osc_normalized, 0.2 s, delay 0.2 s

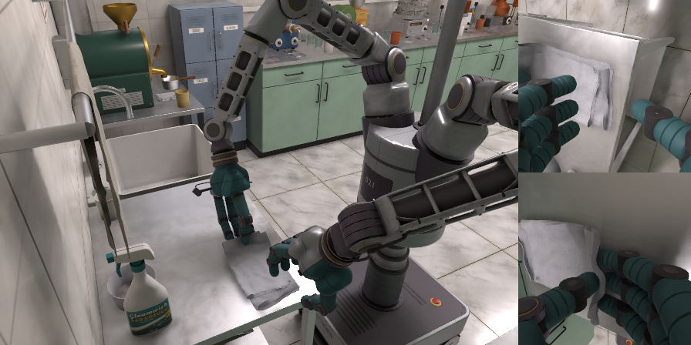R 699 5 903, 0 50 -87, 0 -87 -50, 0, tips 0 -21 231, 37 0 233, 0 7 236, -37 0 233. L 659 280 948, 7 -49 -87, -14 86 -50, 75, tips 0 53 232, 37 -50 235, 0 -50 235, -37 -50 234. Camera 1035 856 1695, -36 -78 -52, -91 42 0

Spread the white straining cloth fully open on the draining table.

[0.000, -0.001, 0.000, 0.000, 0.000, 0.000, 1.00, 0.000, 0.000, 0.000, 0.000, 0.000, 0.000, 0.000, 0.000, 0.000, 0.000, 0.000, 0.000, 0.017, -0.029, -0.136, 0.000, 0.000, 0.000, 0.26, 0.000, 0.000, 0.000, 0.000, 0.000, 0.000, 0.000, 0.000, 0.000, 0.000, 0.000, 0.000]
